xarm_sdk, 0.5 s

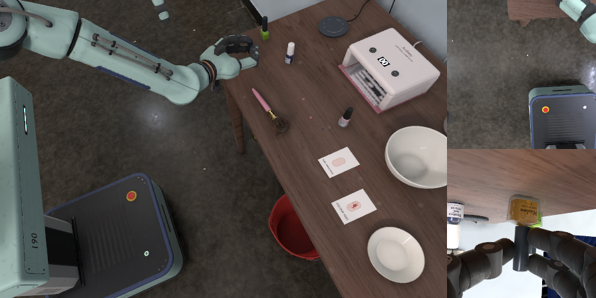R 798 166 826, 82 45 -34, -48 88 0, 10, tips 0 -17 176, 15 15 177, -15 16 178. L 597 275 1009, 0 0 -100, 0 -100 0, 152, tips 0 92 177, 15 -91 178, -15 -91 178. Camera 560 -411 1431, 7 44 -89, 92 -38 -12
right.set_servo_cartesian([798.4, 165.8, 826.2, -179.9, 69.9, -151.2])
right.set_gripper_position(57)
right.move_thumb(0.0, -17.2, 176.1)
right.move_index(15.2, 15.1, 177.5)
right.move_middle(-15.2, 16.0, 177.9)
left.set_servo_cartesian([597.3, 274.6, 1009.4, 180.0, 0.0, 0.0])
left.set_gripper_position(850)
left.move_thumb(0.0, 92.1, 176.5)
left.move_index(15.2, -90.6, 178.0)
left.move_middle(-15.2, -90.6, 178.0)

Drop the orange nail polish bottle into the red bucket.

right.set_servo_cartesian([783.1, 152.5, 864.5, -181.1, 69.4, -152.8])
right.set_gripper_position(0)
right.move_thumb(0.0, -6.8, 172.1)
right.move_index(15.2, 7.6, 174.8)
right.move_middle(-15.2, 7.1, 175.0)
left.set_servo_cartesian([597.1, 274.4, 1009.6, 180.0, 0.0, 0.0])
